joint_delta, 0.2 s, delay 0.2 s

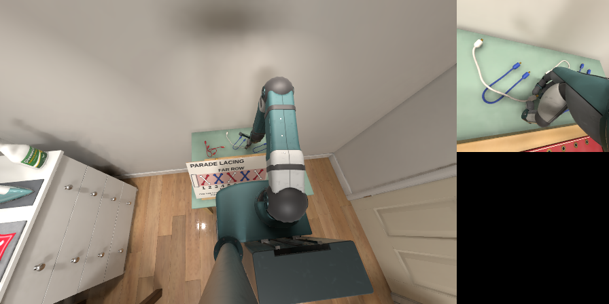R joints 6 69 106 -13 31, 510 -16 25, -22 33 -92, 79 -49 -36, 10, tips 18 29 106, 18 65 108, 6 43 74. Torso joints 833. Base. Head -6 63. Camera 3 167 965, 45 -4 -89, -10 -100 0

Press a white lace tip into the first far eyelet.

R498501450677821501t500499500i500500500m500500500 B500500500
